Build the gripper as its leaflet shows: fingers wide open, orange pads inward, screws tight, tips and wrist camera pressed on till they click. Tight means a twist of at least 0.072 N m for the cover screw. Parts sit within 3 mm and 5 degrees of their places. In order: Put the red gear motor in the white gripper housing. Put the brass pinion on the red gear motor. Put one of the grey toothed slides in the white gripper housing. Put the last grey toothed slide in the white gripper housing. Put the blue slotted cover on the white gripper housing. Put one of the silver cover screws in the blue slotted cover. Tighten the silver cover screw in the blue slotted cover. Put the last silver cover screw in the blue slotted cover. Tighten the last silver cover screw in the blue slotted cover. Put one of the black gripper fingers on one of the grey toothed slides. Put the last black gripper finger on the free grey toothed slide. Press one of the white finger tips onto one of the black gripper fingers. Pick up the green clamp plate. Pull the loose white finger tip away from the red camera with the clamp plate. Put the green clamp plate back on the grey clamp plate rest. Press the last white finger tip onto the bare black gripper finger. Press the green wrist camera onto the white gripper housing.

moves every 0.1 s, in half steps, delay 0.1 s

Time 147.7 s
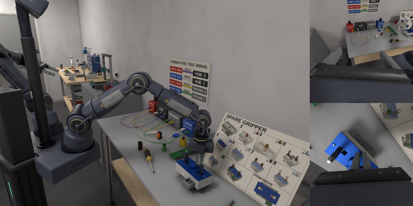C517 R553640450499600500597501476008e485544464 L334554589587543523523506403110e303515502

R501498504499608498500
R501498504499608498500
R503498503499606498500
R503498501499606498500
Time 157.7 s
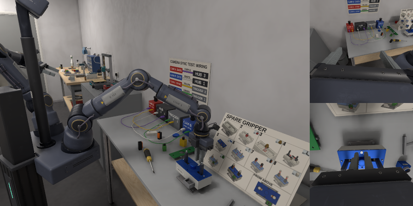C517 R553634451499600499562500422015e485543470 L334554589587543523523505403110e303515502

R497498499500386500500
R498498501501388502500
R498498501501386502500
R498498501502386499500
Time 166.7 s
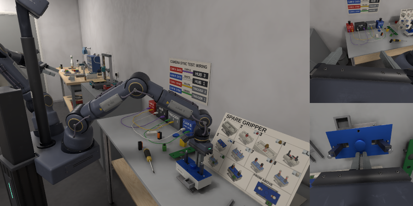C517 R553640450499600500452500588008e484545454 L334554589587544523523506403110e303515502

hold
hold
hold
hold
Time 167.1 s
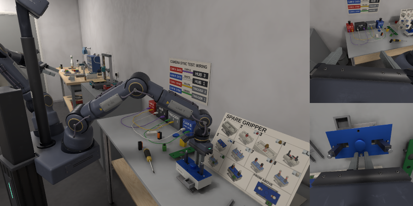C517 R553640450499600500452500588015e484545454 L334554589587544523523506403110e303515502

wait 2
R496478501
R495456508500500500540
R483442530499496498540
R470440556500492500540
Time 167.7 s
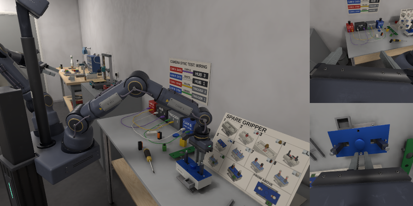C517 R553635451499600500452500588015e483542455 L335554589587544523523506403110e303515502

R458448577500490500540
R451462591500488500540
R448474596500488500539
R449480598500488500500
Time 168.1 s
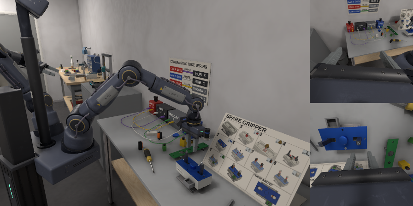C517 R545625466500600499446500584042e475532459 L334554589587544523523506403110e303515502

R447486599501486502500
R447488599501486502500
R448490601502486499500
R447492599502488499500
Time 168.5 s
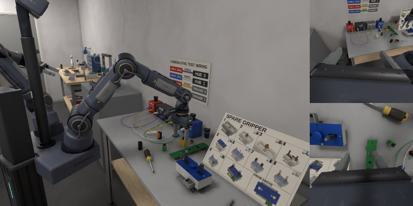C517 R534622487499600499438500579066e470526464 L334554589587544523523506403110e303515502

R448494596500488500500
R448496601500486500500
R446498601501486502500
R447500599501486502500
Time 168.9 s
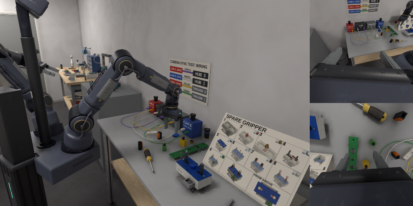C517 R523621508500600500431500572066e467523470 L334554589587544523523506403110e303515502

R449502598502488499500
R448504601502488499500
R447508599500486500500e510514543
R447512599500486500500
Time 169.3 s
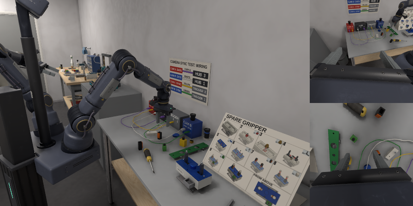C517 R512622529500600500425500566066e467524478 L334554589587544523523505403110e303515502

R449518598502488499500
R450524595502488499500
R451538591501488502500
R456548583500488500500
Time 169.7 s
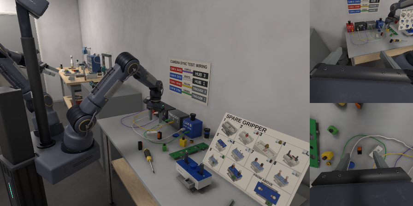C517 R501626550500600500419500558066e469528490 L334554589587544523523505403110e303515502

R462554570502490499500
R469550554502492499500
R481542535
R489532517
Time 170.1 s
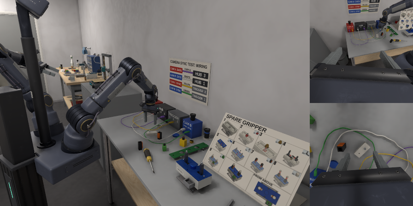C517 R493636565500600500415500552066e470535503 L334554589587544523523505403110e303515502

R497516503
hold
hold
hold
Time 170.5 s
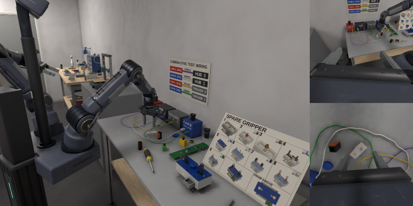C517 R492641568500600500414500551066e471538506 L334554589587543523523505403110e303515502

hold
hold
R501498497
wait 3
R499510496500498500460
R499522496500498500460
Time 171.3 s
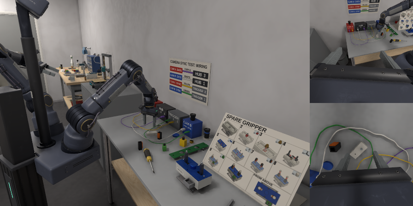C517 R492641568500600500414500551066e471538506 L334554589587543523523505403110e303515502

R499532498500500500460
R499534498
R499532498500500500465
R499526498
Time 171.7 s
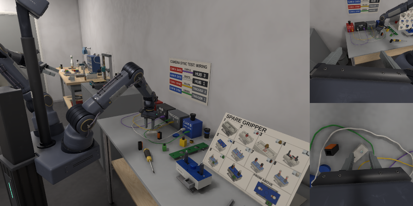C517 R492648567499600500414500551035e472541508 L334554589587544523523505403110e303515502

R499518498
R499510498
hold
hold
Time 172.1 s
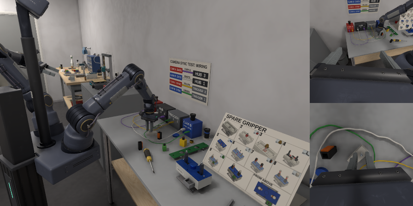C517 R492652567499600500414499551022e473543510 L334554589587543523523505403110e303515502

hold
hold
hold
R499498498500500500478
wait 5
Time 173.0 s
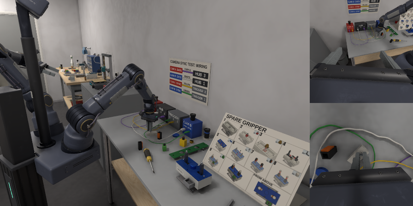C517 R492652567499600500414500551008e473543510 L334554589587543523523505403110e303515502

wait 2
R499478498
R500454496
R501426491
R503410484
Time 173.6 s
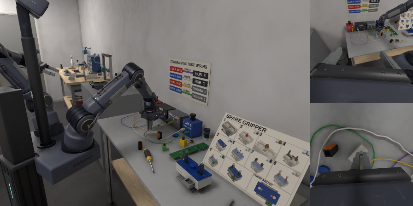C517 R492647567500600500414500551008e472541508 L334554589587544523522505403110e303515502

R506396481
R507396474e484456451
R514402458e485458442
R521414437
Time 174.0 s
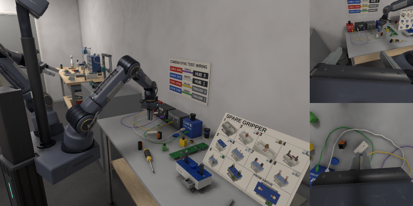C517 R493627564500600500414500551008e468531499 L334554589587543523522505403110e303515502

R529432417
R533450406
R536466397
R538478396
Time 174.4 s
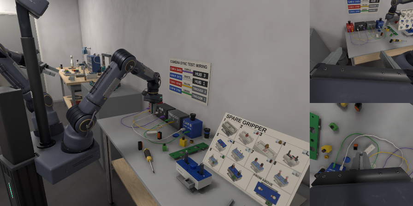C517 R499612548500600500414499551008e465523484 L334554589587543523522505403110e303515502

R539488394
R537492394
R537494394
R537496394
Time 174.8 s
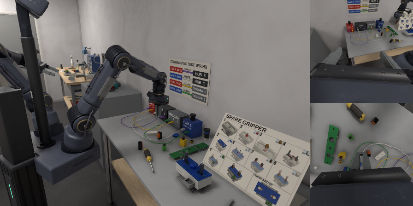C517 R508609526499600500414499551008e461518472 L334554589587543523522505403110e303515502

R537498394
R539498394
R539500394
R537502394
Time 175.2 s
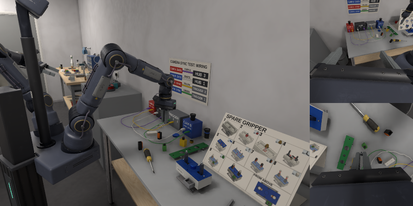C517 R516608503499600500414499551008e457517464 L334554589587543523522505403110e303515502

R537506394
R538508396
R537512394
R537516394
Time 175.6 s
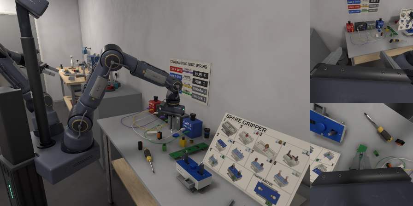C517 R524610481499600500414499551008e458517460 L334554589587543523522505403110e303515502

R536524397
R536534401
R533550406
R531562416
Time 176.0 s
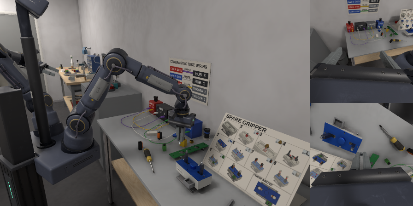C517 R533615460499600500414499551008e463522457 L334554589587543523522505403110e303515502

R525564431
R516558447
R509544467
R504532483e513520484
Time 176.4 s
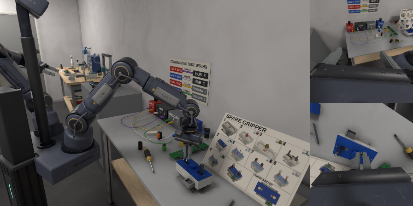C517 R538628445499600500414499551008e472530453 L334554589587543523522506403110e303515502

R502516495e507510489
hold
hold
hold
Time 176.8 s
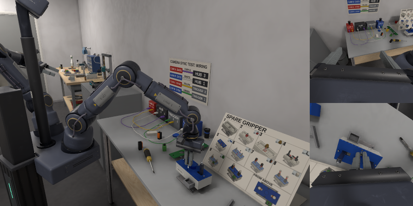C517 R539633442499600500414500551008e474532451 L334554589587543523522506403110e303514502

hold
hold
R496498501
R497498503
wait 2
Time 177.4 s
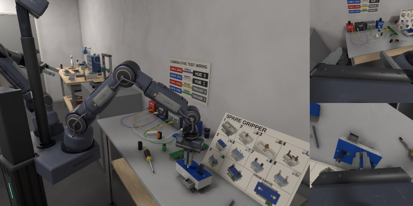C517 R539633442499600500414499551008e474532451 L334554589587543523523506403110e303514502

hold
R497500499
R495502498
R495504498
R497504499
R498506501
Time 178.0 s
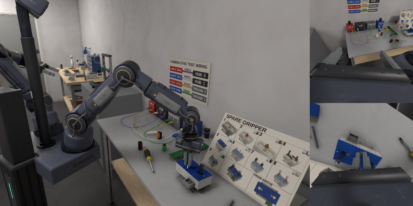C517 R539633442499600500414499551008e474532451 L334554589587543523523506403110e303514502

R498508501
R498510501
R498510501
R498510501
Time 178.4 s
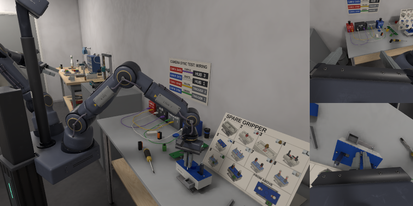C517 R539635442499600500414499551008e474533451 L334554589587543523523506403110e303514502

R498510501
R497510499
R497508499
R498510501
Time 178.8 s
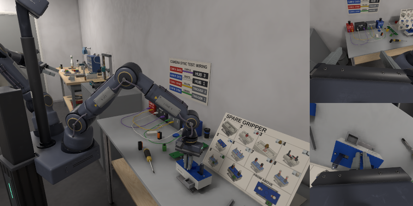C517 R539638442499600500414500551008e475534451 L334554589587543523523506403110e303514502

R498510501
R498498501500500500500
hold
hold
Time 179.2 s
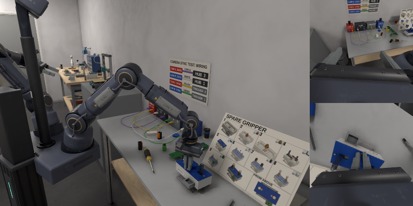C517 R539638442500600500414500551008e476535451 L334554589587543523523506403110e303514502

hold
hold
hold
R498498501500546500500
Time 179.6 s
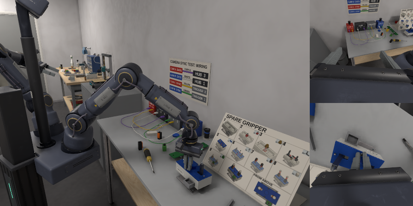C517 R539638442500600500414500551008e475535450 L334554589587544523523506403110e303514502

R498498501500590500500
R498498501500612500500
R498498501500614500500
R497498499498612501500
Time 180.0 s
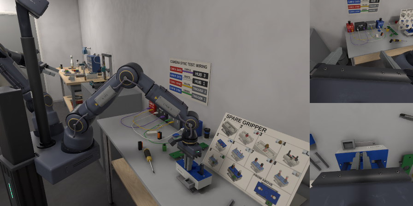C517 R539638442500600500460500592008e476534453 L334554589587544523523506403110e303514502

R497498499499612503500
R497498499500610500500
R497498499500610500500
R497498499500610500500
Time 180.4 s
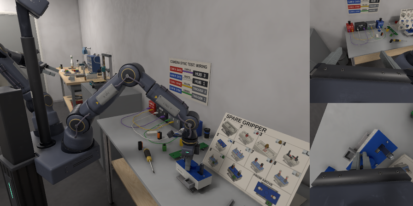C517 R539638442500600500539500592007e477534459 L334554589587544523523506403110e303514502

R497498499498612501500
R497498499498612501500
R497498499498612501500
R497498499500612500500
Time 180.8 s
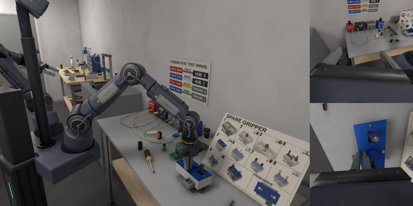C517 R539638442500600500594500534007e479535464 L334554589587544523523506403110e303514502

R497498499500612500500
R497498499498610501500
R497498499498612501500
R496498500498612501500
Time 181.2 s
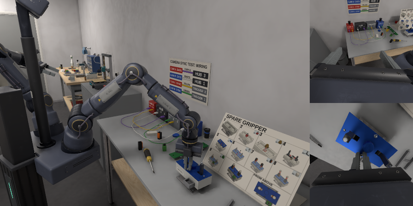C517 R539638442500600500590501455007e480536470 L334554589587544523523506403110e303514502

R496498500500612500500
R496498500500612500500
R496498500498604501500
R496498500499568503500
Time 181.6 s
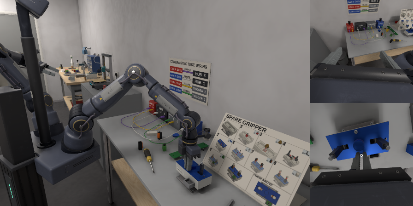C517 R539639442500600501530501405007e481538475 L335554589587544523523506403110e303514502

hold
R496498500500504500500
hold
hold
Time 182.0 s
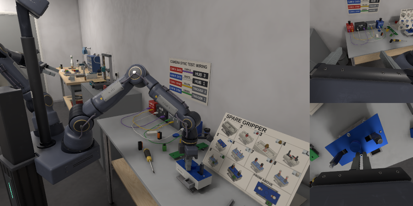C517 R539639442500600500509500400008e482539478 L335554589587544523523506403110e303514502

R496498500500498500515
R496498500500498500508
hold
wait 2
R498498501
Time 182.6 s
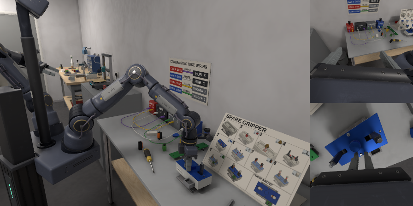C517 R538638442500600500509500400016e482539478 L334554589587544523522505403110e303514502

R501496502500498500500
R498482501500484500500
R498468501500466500500
R498472501500436500500
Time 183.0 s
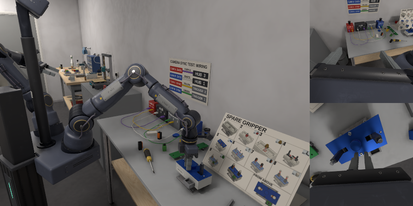C517 R539636442500600500517500401016e481538477 L335554589587544523522505403110e303514502

R498488501500410500500
R499498498500396500500
R499498498500394500500
R498498501502394499500
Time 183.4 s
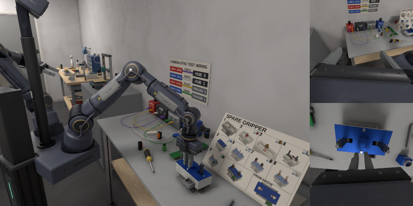C517 R539634442500600500573500431016e479535473 L334554589587543523522505403110e303514502

R498498501502394499500
R497498499500394500500
R500498500500396500500
R498498501500396500500
